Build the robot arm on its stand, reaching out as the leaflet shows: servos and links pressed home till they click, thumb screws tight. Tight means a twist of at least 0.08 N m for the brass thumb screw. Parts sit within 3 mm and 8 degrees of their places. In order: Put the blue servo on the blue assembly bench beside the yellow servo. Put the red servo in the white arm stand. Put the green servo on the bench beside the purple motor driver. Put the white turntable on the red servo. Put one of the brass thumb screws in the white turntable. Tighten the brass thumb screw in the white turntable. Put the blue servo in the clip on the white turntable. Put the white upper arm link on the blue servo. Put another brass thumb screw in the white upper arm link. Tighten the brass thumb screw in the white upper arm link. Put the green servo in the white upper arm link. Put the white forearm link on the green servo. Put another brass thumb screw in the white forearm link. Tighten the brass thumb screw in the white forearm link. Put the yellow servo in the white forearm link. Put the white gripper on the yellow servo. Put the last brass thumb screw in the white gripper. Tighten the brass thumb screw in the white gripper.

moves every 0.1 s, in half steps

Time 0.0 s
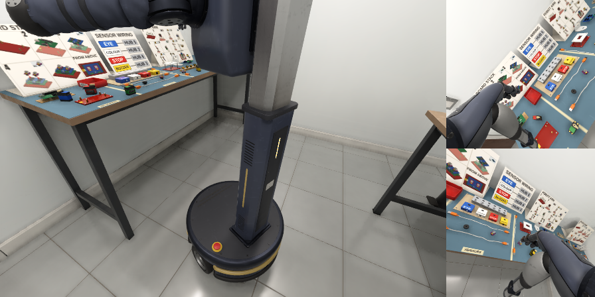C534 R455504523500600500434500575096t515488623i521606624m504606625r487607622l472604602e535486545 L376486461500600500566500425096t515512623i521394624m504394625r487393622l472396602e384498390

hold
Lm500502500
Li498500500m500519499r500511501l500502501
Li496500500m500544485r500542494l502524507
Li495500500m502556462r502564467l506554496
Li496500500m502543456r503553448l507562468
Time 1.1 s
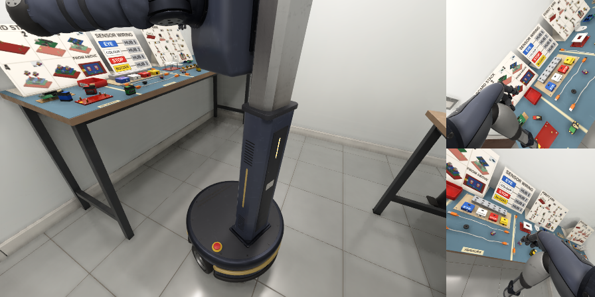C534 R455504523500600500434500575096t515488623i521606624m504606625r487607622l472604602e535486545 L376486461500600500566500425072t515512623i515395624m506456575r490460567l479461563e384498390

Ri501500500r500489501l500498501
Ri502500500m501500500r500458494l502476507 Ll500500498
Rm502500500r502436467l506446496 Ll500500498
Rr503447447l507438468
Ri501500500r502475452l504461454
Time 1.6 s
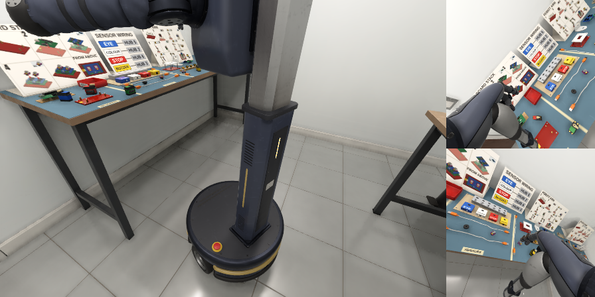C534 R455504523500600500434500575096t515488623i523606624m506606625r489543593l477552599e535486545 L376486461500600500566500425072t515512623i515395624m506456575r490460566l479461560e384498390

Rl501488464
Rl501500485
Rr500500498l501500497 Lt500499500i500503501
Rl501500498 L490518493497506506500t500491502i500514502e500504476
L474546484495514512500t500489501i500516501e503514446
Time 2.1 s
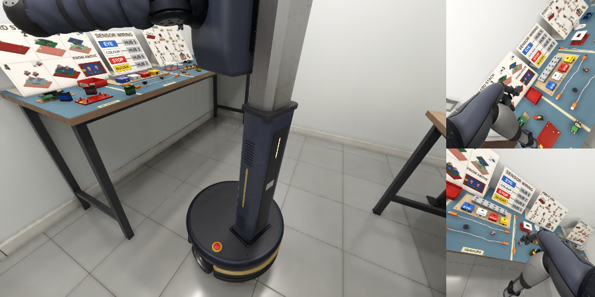C534 R455504523500600500434500575096t515488623i524605624m506606625r490540567l479539563e535486545 L375488461498600499565501424067t515510624i515399625m506456575r490460566l479461560e384498388

Rl500500498 L458570475494522519500t500485501i500514500
Rl500500498 L447586469493528523500t500488500i500510500
L444596466490530526500t500489500i500513500
L443598467490532526500t500488500i500513500
L443596467491532527500t500488500i500511500
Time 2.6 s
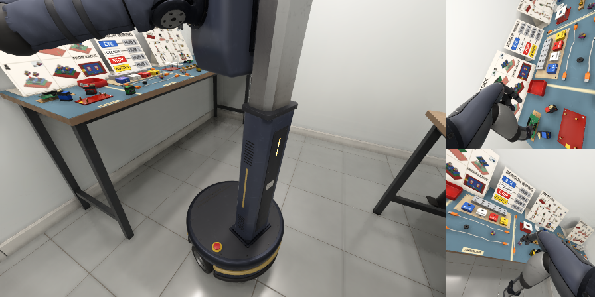C534 R455504523500600500434500575096t515488623i524605624m506606625r490540566l478539560e535486545 L359514452473596494539505408034t515489625i515424625m506456575r490460566l479461560e389506365

L443594465491530527500t500490500i500505500
L442596466491530527500t500501500
L440598468491532527500t501491499i501513498m500500498r500499498l500500498
L446596467490530526500t500498500i500501500m500500499r500499500l500500499
L454590467490526523500t499495500i499499500
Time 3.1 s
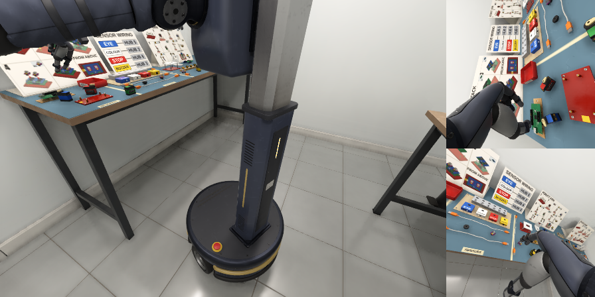C534 R455504523500600500434500575096t515488623i524605624m506606625r490540566l478539560e535486545 L342541442448586496510501400020t516479624i516432625m506456573r490459565l478461559e397503347

L468578473495520517500t499500500m500500501r500500501
L481562485498510509500
L491540495499504504500
L497516500
hold
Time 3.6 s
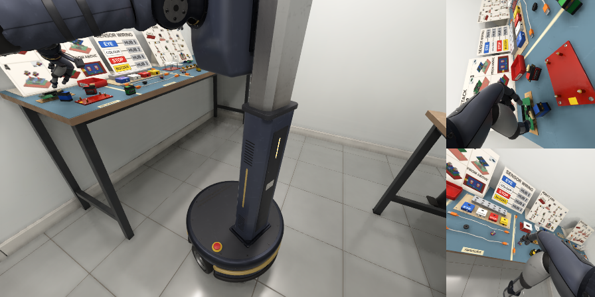C534 R455504523500600500434500575096t515488623i524605624m506606625r490540566l478539560e535486545 L338552440443582499502500400022t515479624i515428625m506456574r490459566l478461559e398503345

hold
hold
L500502500500502500500
L503512500500508500500
L504522498500512500500t500499500
L503526497500512500500t500494499i500505499m500500499r500500499
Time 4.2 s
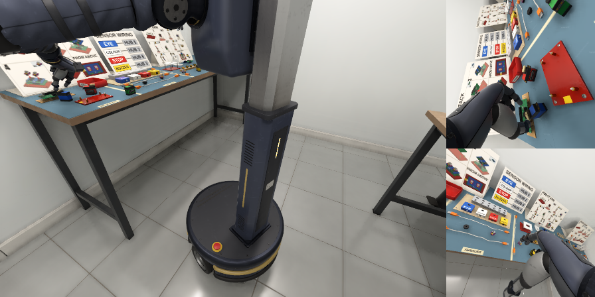C534 R455504523500600500434500575096t515488623i524605624m506606625r490540566l478539560e535486545 L339556440443582503496500400022t515479624i515428625m506456574r490459566l478461559e398503344

L503528497500510500500t500498500i500502500m500501500r500501500
L501524499t501494499i501505499m500500499r500500499
L501520501t500499501i500501501m500500501r500500501
L500512503t500497500i500503500
Lt499498501i499503501
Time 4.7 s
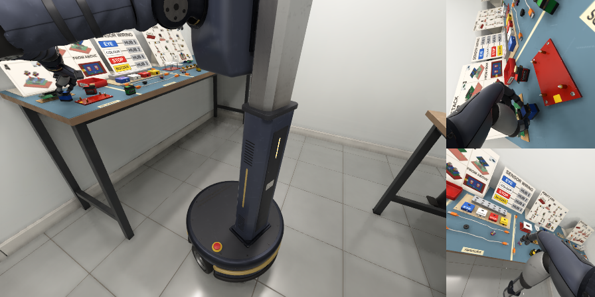C534 R455504523500600500434500575096t515488623i524605624m506606625r490540566l478539560e535486545 L339561440443582504492500400015t515474624i516432625m506457574r490460566l478461559e399505345

L500500500t500496500i500505500
Lt500496500i500505500
Lt500495500i500506500
Lt500496500i500505500
Lt500500499i500502500
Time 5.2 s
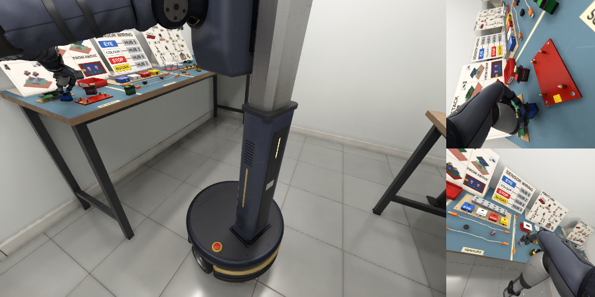C534 R455504523500600500434500575096t515488623i524605624m506606625r490540566l478539560e535486545 L339561440443582504492500400008t515470625i515438626m506457574r490460566l478461559e399505345

Lt501493497i501508497m500500499r500500499
L500498500t502485495i503515494m500500497r500500497l501499498
L500486500t502479493i503519492
L500468500t502480494i503518493m500500497r500500497l501499497
L504450501m500500497r500500497
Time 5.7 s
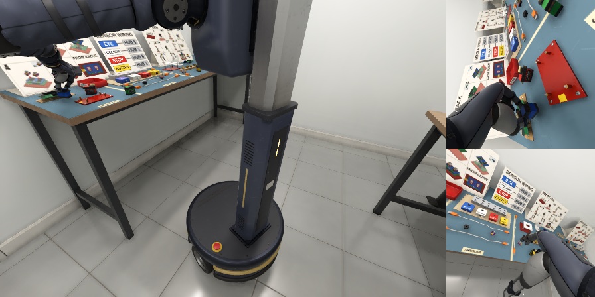C534 R455504523500600500434500575096t515488623i524605624m506606625r490540566l478539560e535486545 L339556440443582504492500400006t515469624i516440625m506456571r490460563l479460557e399504344

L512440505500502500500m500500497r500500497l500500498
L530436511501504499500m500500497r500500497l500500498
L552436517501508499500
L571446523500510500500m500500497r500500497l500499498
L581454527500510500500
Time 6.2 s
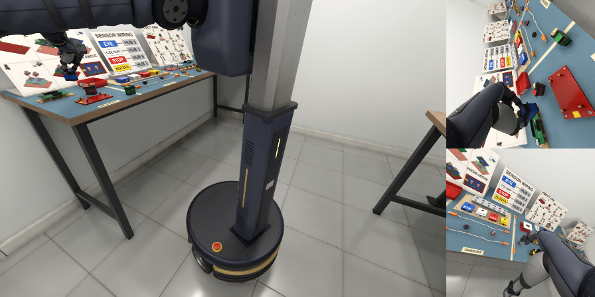C534 R455504523500600500434500575096t515488623i524605624m506606625r490540566l478539560e535486545 L352540444443582508486500401006t515469624i516440625m506456567r490460559l478459554e399497342

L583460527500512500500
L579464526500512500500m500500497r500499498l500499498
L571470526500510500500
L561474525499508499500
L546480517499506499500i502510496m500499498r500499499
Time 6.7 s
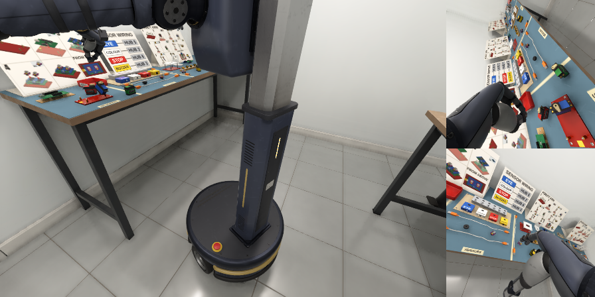C534 R455504523500600500434500575096t515488623i524605624m506606625r490540566l478539560e535486545 L371531452444582513477500403000t516459621i517449622m506456564r490459557l478458551e398497343

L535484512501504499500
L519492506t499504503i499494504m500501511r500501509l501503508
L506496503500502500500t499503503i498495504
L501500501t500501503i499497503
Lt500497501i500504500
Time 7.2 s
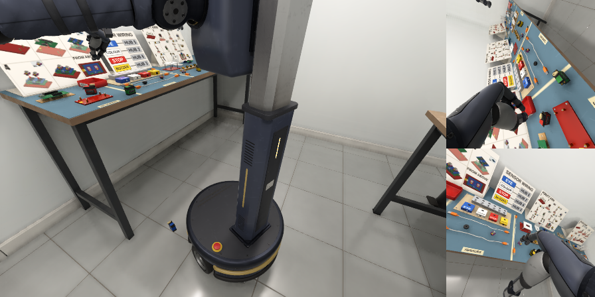C534 R455504523500600500434500575096t515488623i524605624m506606625r490540566l478539560e535486545 L375530453444582514475500403000t515462625i516445626m506457574r490460565l479461559e398499345

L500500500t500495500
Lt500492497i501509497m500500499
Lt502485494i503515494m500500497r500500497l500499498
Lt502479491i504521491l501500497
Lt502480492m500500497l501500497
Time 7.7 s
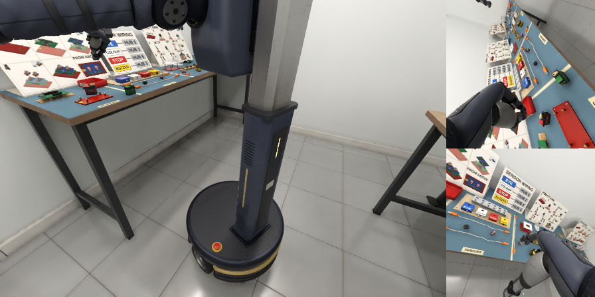C534 R455504523500600500434500575096t515488623i524605624m506606625r490540566l478539560e535486545 L375530453445582515475500403000t515458624i517449625m506457572r490460563l479461557e398499345

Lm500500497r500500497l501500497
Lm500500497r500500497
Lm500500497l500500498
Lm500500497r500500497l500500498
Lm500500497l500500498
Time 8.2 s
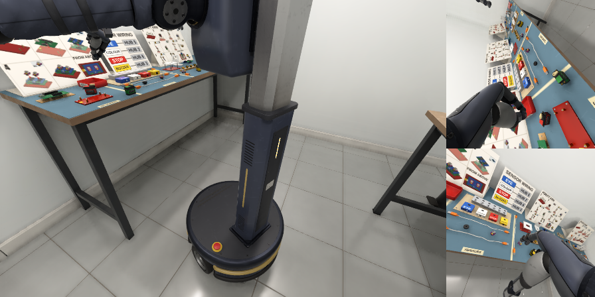C534 R455504523500600500434500575096t515488623i524605624m506606625r490540566l478539560e535486545 L375530453445582514475500403000t514458624i517449625m507457567r491460559l479461554e398499345

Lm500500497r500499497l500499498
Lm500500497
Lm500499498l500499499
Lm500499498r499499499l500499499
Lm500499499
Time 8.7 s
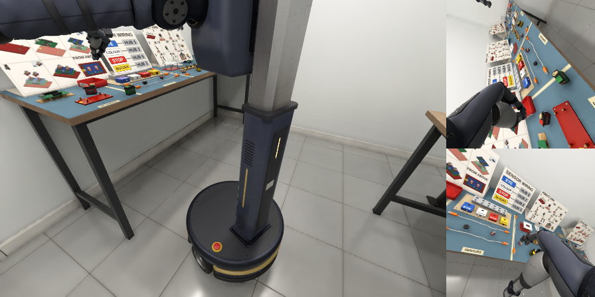C534 R455504523500600500434500575096t515488623i524605624m506606625r490540566l478539560e535486545 L375530453445582514475500403000t514458624i517449625m507456564r490459557l479460552e398499345

Lm500499499r499499499l500499499
Lr500499499 B500500501
Lr500498499 B500500504
B500500509
B500500515
B500500520
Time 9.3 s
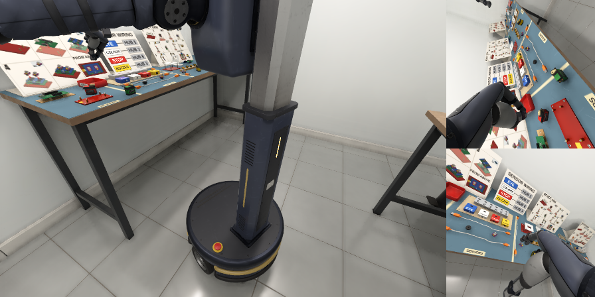C534 R453504522500600500433500574096t515488623i524605624m506606625r490540566l478539560e532486545 L374530450444582513477500403000t514458624i517449625m507455563r490457556l478459551e399499341

B500500525
L500500497 B500500529
B500500534
B500500539
R499500499 B500500544
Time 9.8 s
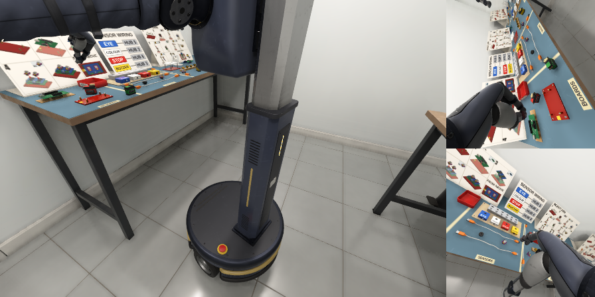C534 R442504514500600500425500566096t515488623i524605624m506606625r490540566l478539560e516486545 L371530433443582507488500401000t514458624i517449625m507455563r490457556l478459551e409498327

B500500548
B500500553
B500500557
R501498499 L501500499 B500500560
B500500563
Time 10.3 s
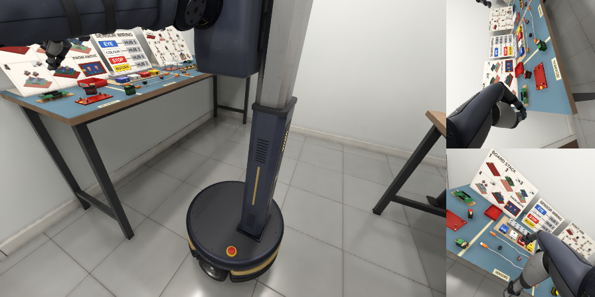C534 R421504493500600500412500547096t515488623i524605624m506606625r490540566l478539560e488486542 L370530399443582494510500401000t514458624i517449625m507455563r490457556l478459551e429498306

B500500567
B500500570
R500500497 B500500573
L501498499 B500500575
R500500500 B500500577
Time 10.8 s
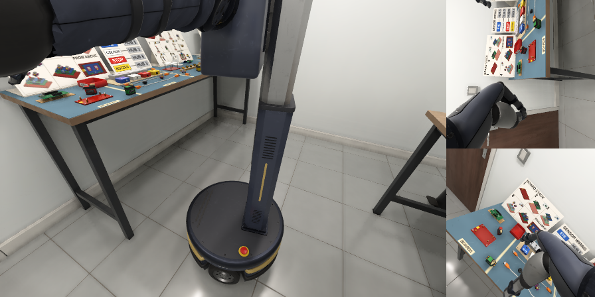C534 R404504466500600500403500524096t515488623i524605624m506606625r490540566l478539560e454486528 L378530363446582481534500406000t514458624i517449625m507455563r490457556l478459551e462498285

B500500579
L500500500 B500500581
B500500583
B500500584
B500500584
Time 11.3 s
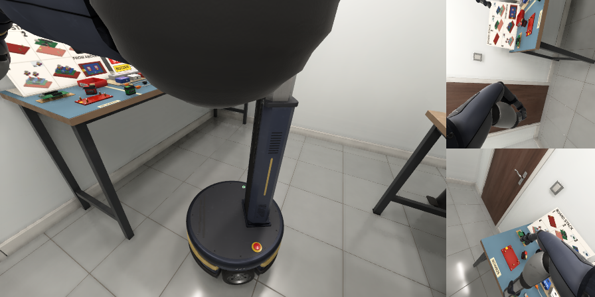C534 R394504428500600500400500493096t515488623i524605624m506606625r490540566l478539560e422486502 L401530322455582465562500421000t514458624i517449625m507455563r490457556l478459551e505498273

B500500584
B500500585
B500500585
B500500584
B500500582
